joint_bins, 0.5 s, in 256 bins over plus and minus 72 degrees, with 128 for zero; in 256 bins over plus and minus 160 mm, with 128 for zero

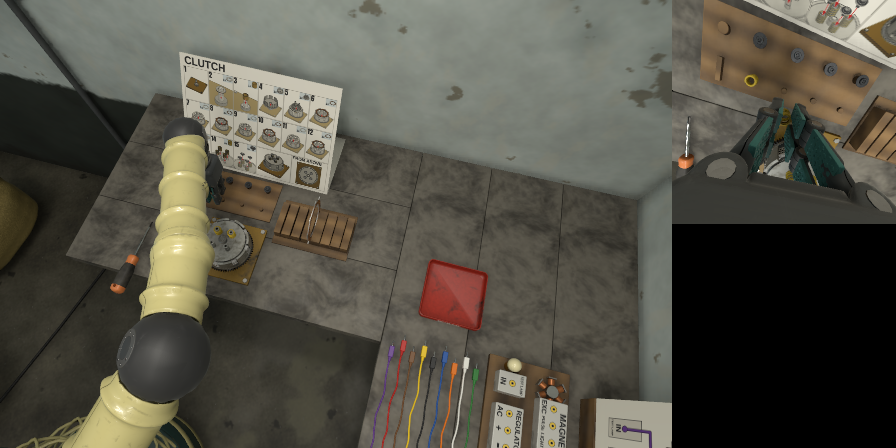R joints 122 16 45 75 -48 -70 -153, 888 -79 95, -1 0 -100, 20 -98 0, 14. Torso joints 479. Base. Camera 543 -580 1071, 37 17 -91, 41 -91 0

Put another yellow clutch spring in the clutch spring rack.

122 125 127 123 128 131 127 0 128 128 128 128
